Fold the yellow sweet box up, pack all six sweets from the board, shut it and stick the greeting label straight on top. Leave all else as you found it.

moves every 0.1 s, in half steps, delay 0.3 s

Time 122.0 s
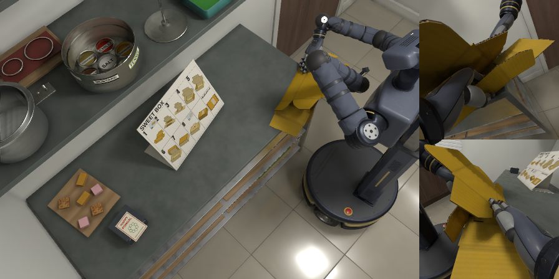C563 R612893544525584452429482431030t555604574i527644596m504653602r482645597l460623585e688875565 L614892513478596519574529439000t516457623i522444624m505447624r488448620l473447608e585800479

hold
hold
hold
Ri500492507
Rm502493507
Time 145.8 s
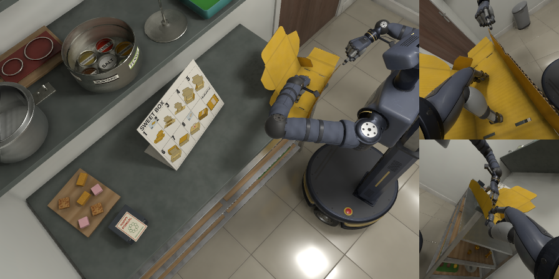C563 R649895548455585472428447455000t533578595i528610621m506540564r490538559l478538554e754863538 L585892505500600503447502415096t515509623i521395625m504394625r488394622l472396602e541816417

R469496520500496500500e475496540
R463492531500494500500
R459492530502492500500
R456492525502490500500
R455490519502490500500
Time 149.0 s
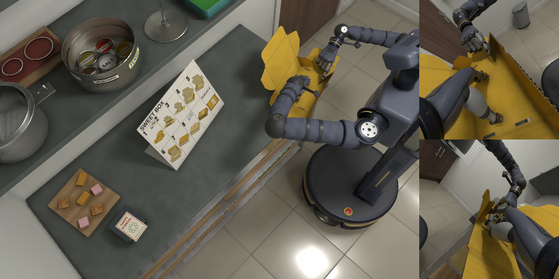C563 R615894534467586462459451424000t533578595i529611621m506540564r490538559l478538554e714876560 L585892505500600502447502415096t516509622i521395625m504393625r488394622l472396602e541816417

hold
Ri501499500
hold
Lm499500502
Ri500499501
hold
Ri500500501 Lt499499500
hold
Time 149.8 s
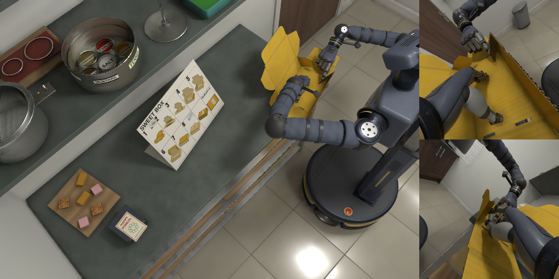C563 R615894534467586462459451424000t533578595i529609621m506540564r490538559l478538554e714876560 L585892505500600503447502415096t516509622i521395625m504394625r488394622l472396602e541816417

Ri500501499
Ri500499500
Ri500500499
Ri501501499 Lm499500500
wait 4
Lt500499501
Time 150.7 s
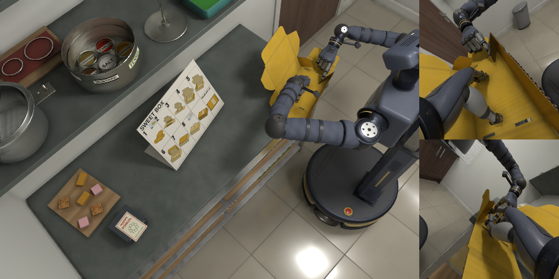C563 R615894534467586462459451424000t533578595i529609621m506540564r490538559l478538554e714876560 L585892505500600503447502415096t515509622i521395625m504394625r488394622l472396602e541816417

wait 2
Ri500500501 Lt500499500
hold
Ri500501500
Lm500500501
Ri500502499
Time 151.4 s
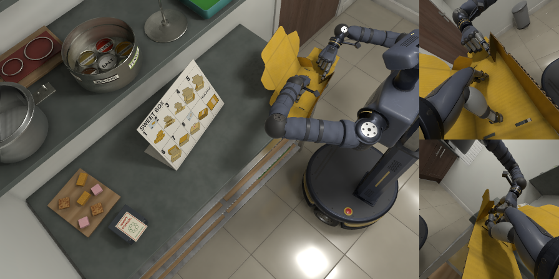C563 R615894534467586462459451424000t533578595i529610622m506540564r490538559l478538554e714876560 L585892505500600502447502415096t515509622i521395625m504394625r488394622l472396602e541815417

Ri500501499
Lt500499500
hold
Lm500500502
Ri501500500
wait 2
Ri501500501
hold
Lm499499500
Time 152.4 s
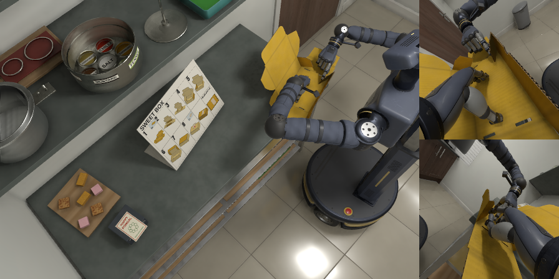C563 R615894534467586462459451424000t533578595i529610621m506540564r490538559l478538554e714876560 L585892505500600503447503415096t516509622i521395625m504394626r488394622l472396602e541816417

hold
Ri500499500
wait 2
Ri500502499
hold
Lm499500501
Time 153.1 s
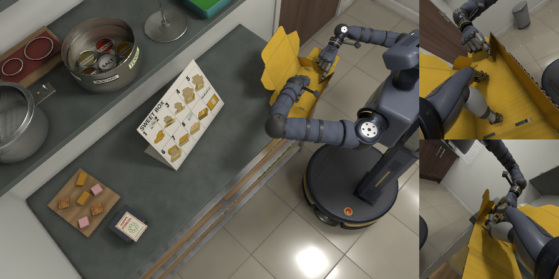C563 R615894534467586462459451424000t533578595i529610622m506540564r490538559l478538554e714876560 L585892505500600503447502415096t515509622i521395625m504393625r488394622l472396602e541816417

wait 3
R496500511i501500499
R495498525498502502500 Lt501499500
R498496540497504503500
R505494552495508505500i500499500
R520494558492512509500i500500501
R535498555489514512500
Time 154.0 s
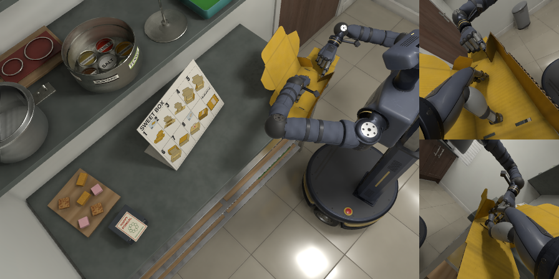C563 R614894539466586461458449425000t533578595i529610620m506540564r490538559l478538554e713876560 L585892505500600503447502415096t516509622i521395625m504393625r488394622l472396602e541816417

R552498546485518515500e570486480
R564498536482522517500
R569506521482524519500
R568516508482524519500
R566522500480522518500
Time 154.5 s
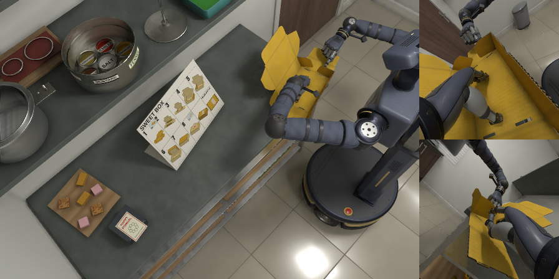C563 R625892551450576458454436438000t533578595i529610621m506540564r490538559l478538554e728873556 L585892505500600503447502415096t516509622i521395625m504393625r488394622l472396602e541816417

R564524495480522518500
R565526491482524519500
R561530491482524519500
R544540485479524520500e509550391
R529550480479524520500
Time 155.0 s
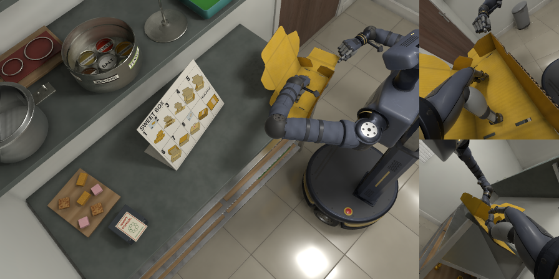C563 R642896551429558461456419461000t533578595i529610621m506540564r490538559l478538554e746877535 L585892505500600503447502415096t516509622i521395625m504393625r488394622l472396602e541816417

R521554476482524519500
R519552477482522517500e478542413
R516544483485518515500
R511532488489512512500e474528448
R503518495495506505500
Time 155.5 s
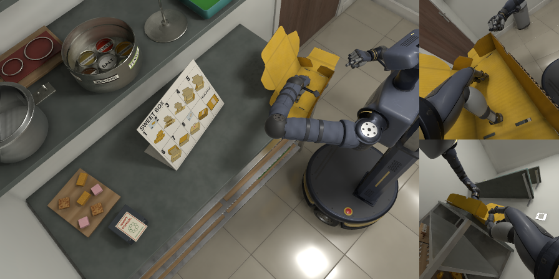C563 R652908546411535472467407487000t533578595i529610621m506540564r490538559l478538554e745889508 L585892505500600503447502415096t516509622i521395625m504393625r488394622l472396602e541816417

hold
hold
R500500500
hold
hold
hold
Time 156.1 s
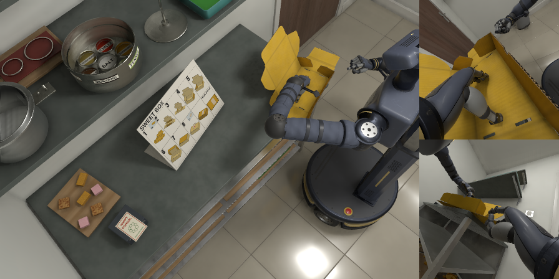C563 R652911545408531475470405491000t533578595i529610621m506540564r490538559l478538554e741893501 L585892505500600503447502415096t516508622i521395625m504393625r488394622l472396602e541816417

hold
Lm500501501
Rt498500501i493495502m500497505r500497505l501498504
Rt490486515i492494503m500501509r500500508l501500507
Rt488472524i494494503m500501509r500500509l501500507
Rt487472521i497494502m500502510r499501509l498500508
Rt491480512i499499501m500503510r498502509l498501508 Lm499501501
Rt495490505m500503510r498502510l498501508
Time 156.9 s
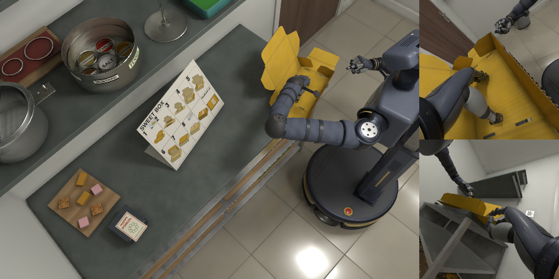C563 R652911545409531475470405491000t525565609i522605624m506540572r490537566l479537560e741893501 L585892505500600503447502415096t516508622i521395625m504393625r488394622l472396602e541816417

Rm499504510r499503510l498503508
Ri500502499m499505510r500504509l498503508
Rt499498501m500506510r500505509l499504508
Rt499496502m500507509r500506509l500505508
Rt499495503i500500501m500508509r500507509l500506507
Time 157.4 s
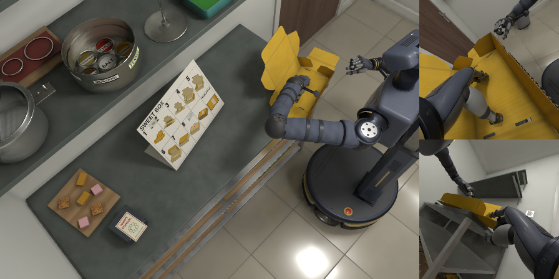C563 R652911545409531475470405491016t516545621i521605624m505546590r488541583l476539575e741893501 L585892505500600503447502415096t516508622i521395625m504393625r488394622l472396602e541816417

Ri500498501m500509509r500508509l499506507
Ri500499500m500510508r500509508l498507507
Ri500501500m500511508r500509508l496506506
Rm500511507r500510507l495507506
Rm500512506r500511507l496509506
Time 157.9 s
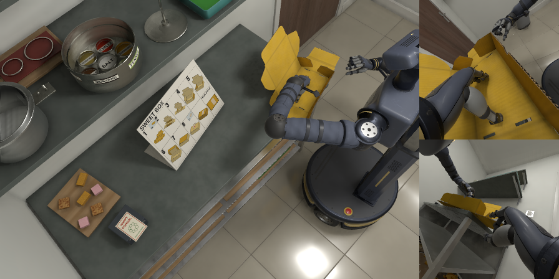C563 R652911545409531475470405491026t515539625i521603625m505558604r488552597l475548586e741893501 L585892505500600503447502415096t516508622i521395625m504393625r488394622l472396602e541816417

Rm500513505r500512506l497507505
Rm499514505r500512505l498505504
Rm499513504r500510504l500504503
Rm500510503r500508504l500503503
Rm500507503r500505503l500503503
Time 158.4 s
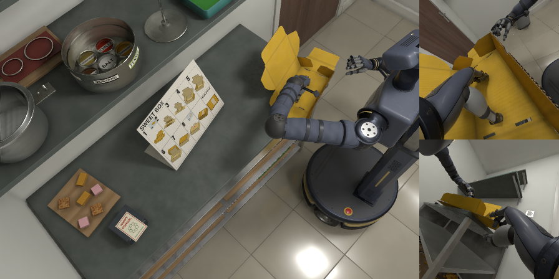C563 R652911545409531475470405491038t515540625i521606624m505578614r488569608l470559595e741893501 L585892505500600503447502415096t516508622i521395625m504393625r488394622l472396602e541816417

Rm500505503r500504503l501503503
Rm500504503r500504503l501503503
Rm500505503r500504503l501504503
Rm500505502r500504503l501504502
Rm500505502r500504503l501504502
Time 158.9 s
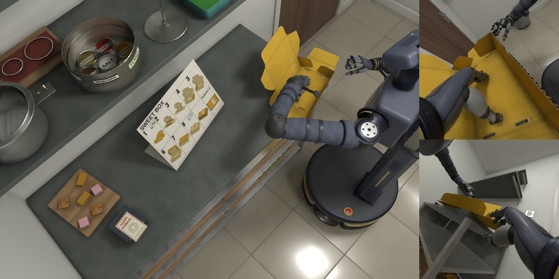C563 R652911545409531475470405491045t515539625i521606624m504592620r488580614l470565600e741893501 L585892505500600503447502415096t516508622i521395625m504393625r488394622l472396602e541816417

Rm500505502r500505502l502504502
Rm500505502r500505502l502504502
Rm500505502r500505502l502504502
Rm500505501r500504502l502504501
Rm500505501r500505502l502504501
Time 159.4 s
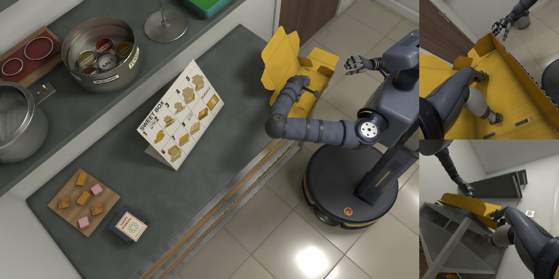C563 R652911545409531475470405491049t515539625i521606624m504600624r488587618l472571604e741893501 L585892505500600503447502415096t516508622i521395625m504393625r488394622l472396602e541816417

Rr500505501l501504501
Rr500505501l500504501
Rr500505501l500504501
Rr500505501l500504501
Rr500505501l500504501
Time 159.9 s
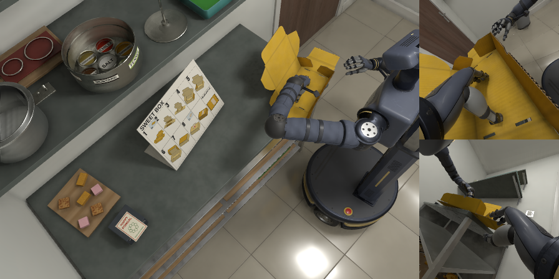C563 R652911545409531475470405491052t515539625i521606624m504606625r488596621l474579606e741893501 L585892505500600503447502415096t516508622i521395625m504393625r488394622l472396602e541816417

Rr499505500l499504501 Lm499502500
Rr499505500l499504500
Rr500505500l499505500 Lm499502501
Rr500503500l500505500
Rl500504500
Rl500504500
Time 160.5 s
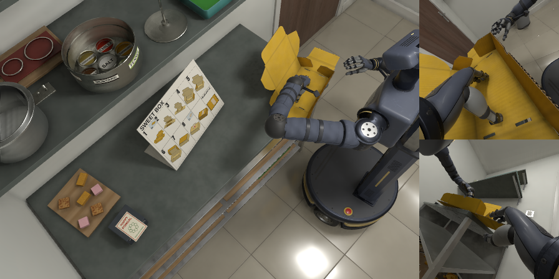C563 R652911545409531475470405491052t515539625i521606624m504606625r487605621l473585607e741893501 L585892505500600502447502415096t516509622i521395625m504394624r488394622l472396602e541816417

Rl499504499
Rl499505499
Rl499505499 Lm500502502
hold
Rl499505498
Rl499506497
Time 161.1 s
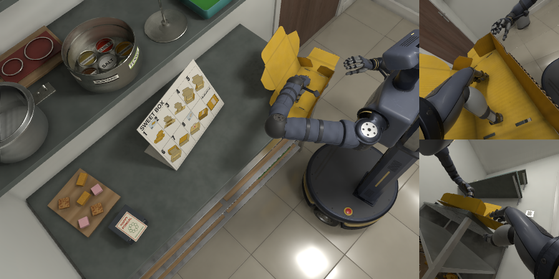C563 R652911545409531475470405491052t515539625i521606624m504606625r488607622l472598606e741893501 L585892505500600503447502415096t516509622i521395625m504394625r488394622l472396602e541816417

hold
Rl500503498
hold
Lm499501501
Rl500499501
hold
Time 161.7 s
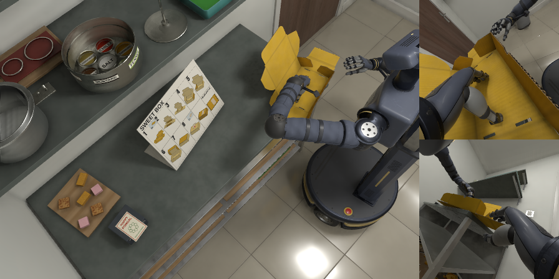C563 R652911545409531475470405491052t515539625i521606624m504606625r488607622l471603603e741893501 L585892505500600503447502415096t516509622i521395625m504394625r488394622l472396602e541816417

Rl499500500
Rl500501499
hold
hold
hold
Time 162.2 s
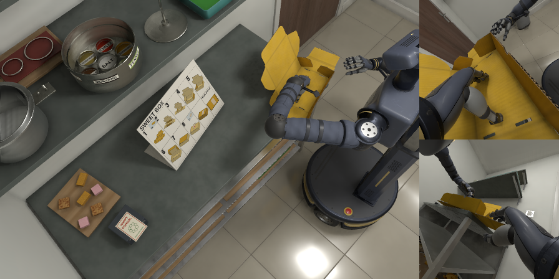C563 R652911545409531475470405491052t515539625i521606624m504606625r488607622l471602604e741893501 L585892505500600503447502415096t516509622i521395625m504394625r488394622l472396602e541816417

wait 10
Lm500501500
hold
hold
hold
hold
Lm499501502
hold
hold
hold
hold
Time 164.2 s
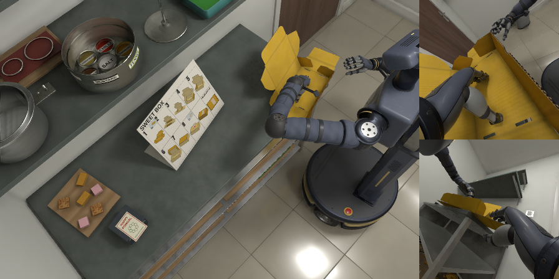C563 R652911545409531475470405491052t515539625i521606624m504606625r488607622l471601604e741893501 L585892505500600502447502415096t516508622i521395625m504393625r488394622l472396602e541816417

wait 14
R491512506497500505500
R479522510495500513500
R466530515494500517500
R455530519494498519500e419544513
R447520530495496515500
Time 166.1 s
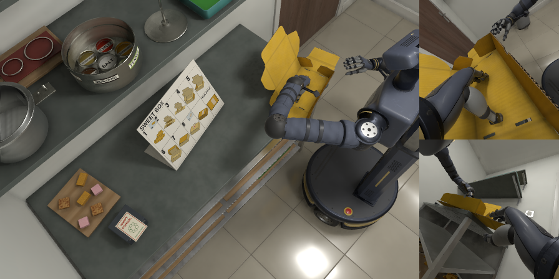C563 R651913545408528474473404492052t515539625i521606624m504606625r488607622l471602603e737895502 L585892505500600503447502415096t516508622i521395625m504393625r488394622l472396602e541816417

R443504537496496507500 Lm500501501
R447488538500494502500
R454476533500490500500
R462460527500486498500
R469446522501482496500
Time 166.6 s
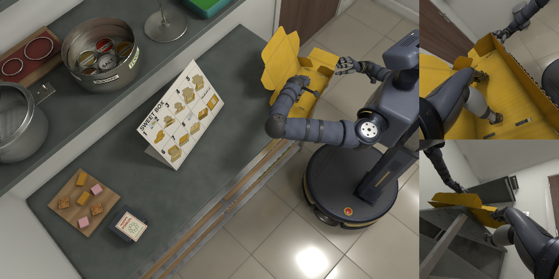C563 R637916553406515470486401495052t515539625i521606624m504606625r488607622l471603603e720903510 L585892505500600503447502415096t516508622i521395625m504394625r488394622l472396602e541816417

R470440514503480495500
R470438508503478495500m500501500
R469438500503474495500m499502500e491486551 Lm499501500
R467440493503472495500m500501500
R465448484503472497500i500501500
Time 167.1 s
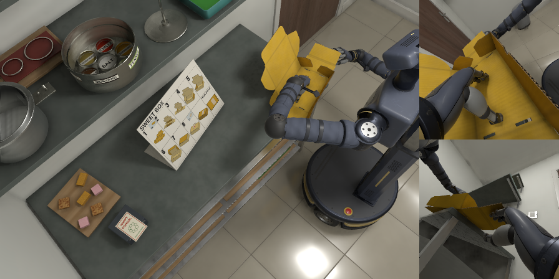C563 R629904557412518456484402492051t515539625i521605624m504606625r488607622l471603603e716902522 L585892505500600503447502415096t516508622i521395625m504394625r488394622l472396602e541816417

R462458478503472497500i500499500m500499500
R462464476503472495500
R461468473503472495500i500502499 Lm500501502
R458474465503472495500i500510497e462490533
R459482454505474495500i500510497m500501500
